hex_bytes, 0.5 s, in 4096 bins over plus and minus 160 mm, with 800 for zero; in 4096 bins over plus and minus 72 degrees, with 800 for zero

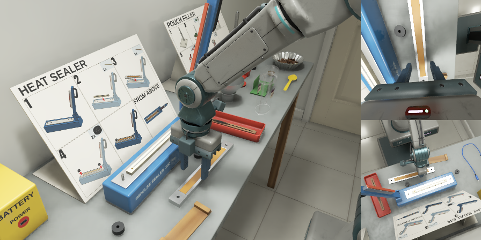R 34 500 532, 0 100 0, 81 0 -59, 49. Camera 544, 0 55 83, 100 0 0

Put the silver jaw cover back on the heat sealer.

7E881296E7FC7F57F2935
